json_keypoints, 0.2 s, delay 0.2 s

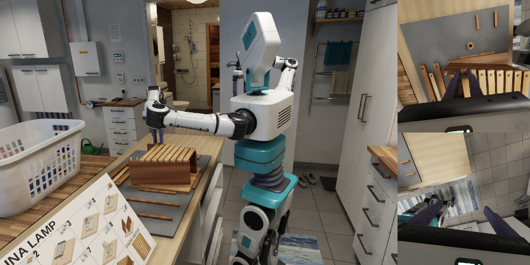R 349 -368 322, 0 0 -100, 0 -100 0, 128. L 502 243 175, 0 0 -100, -92 -38 0, 24. Base. Camera -419 1098 647, 57 -75 -33, -80 -60 -3
{"right": {"points": [349.4, -368.5, 441.7, 349.3, -294.4, 321.8, 349.3, -442.4, 321.6]}, "left": {"points": [501.9, 243.0, 295.0, 481.3, 234.8, 175.1, 522.2, 251.7, 175.0]}, "base": [0.0, 0.0, 0.000]}

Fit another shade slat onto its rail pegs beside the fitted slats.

{"left": {"points": [503.6, 251.3, 307.6, 482.1, 244.6, 187.6, 524.6, 258.7, 187.6]}}
